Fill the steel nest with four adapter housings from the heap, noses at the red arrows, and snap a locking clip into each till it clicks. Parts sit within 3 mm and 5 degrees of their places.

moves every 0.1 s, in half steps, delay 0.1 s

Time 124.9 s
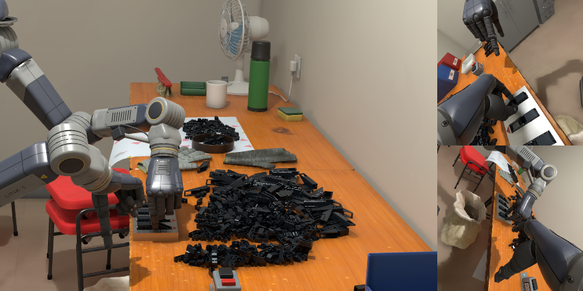C516 R458627561525597506529486595072t515488623i516605624m506543574r491540567l479539559e377621531 L470642604500600501495499600003t516467625i516440626m507456568r490459560l478460554e414615672

L499498503
hold
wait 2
Lt499498499i500503499
Lt501500500i500501500
Lt500502500i500498500
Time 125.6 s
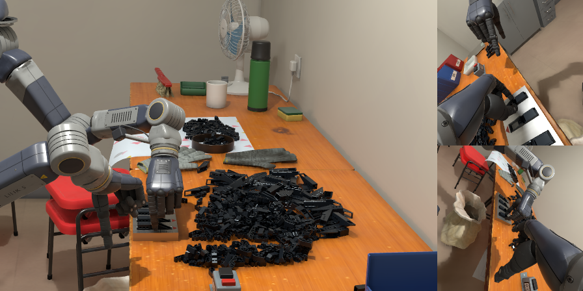C516 R458627561525597506529486595072t515488623i516605624m506543574r491540567l479539559e377621531 L470642604500600499494501600004t516467625i516440626m507456568r490459560l478460554e414616672

Lt500503500i500497500
Lt500504500i500496500
Lt500507500i500493500m500500502r500500502l500500501
Lt499505500i499494500m500501503l501501502
Lm500501504r500500503l501501504
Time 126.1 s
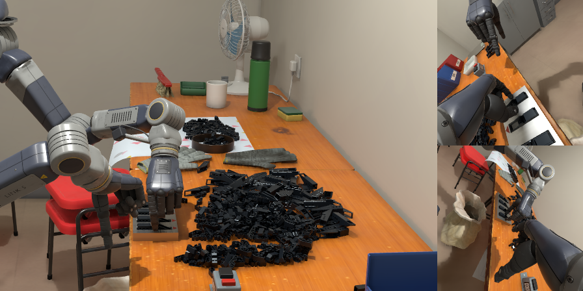C516 R458627561525597506529486595072t515488623i516605624m506543574r491540567l479539559e377621531 L470642604500600499494501600010t516472625i516436626m507456568r490459560l478460554e414616672

Li499499500m500501503l501501504
Lm500500502r500500502
Lm500500502r500500502l500500502
hold
L498498501m499499502
L499494503r500501501
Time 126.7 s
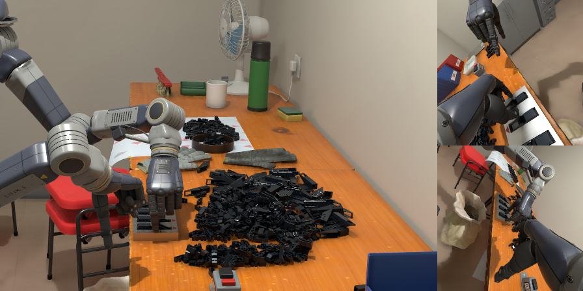C516 R458627561525597506529486595072t515488623i516605624m506543574r491540567l479539559e377621531 L470642604500600499494501600015t515475625i515432626m507457573r490459565l478461559e414615672

L499486503
L498476501r500501501
L498472501
L498476501e512488504
L498484501
